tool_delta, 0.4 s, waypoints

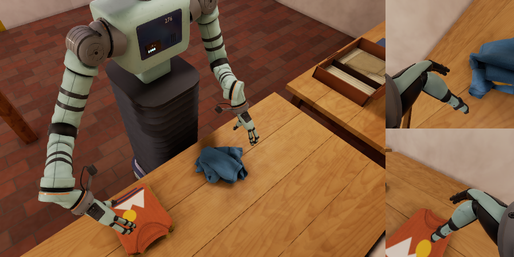R -207 738 262, 35 89 30, 66 0 -75, 81, tips 13 -10 103, 18 89 104, 3 90 105. L 208 824 616, 0 100 0, -66 0 75, 81, tips 13 10 103, 18 -89 104, 3 -90 105. Base. Camera 1713, 0 78 62, 100 0 0

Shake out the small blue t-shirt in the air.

R554478507499534500500t500500500 L510503531500501500500 B500500500
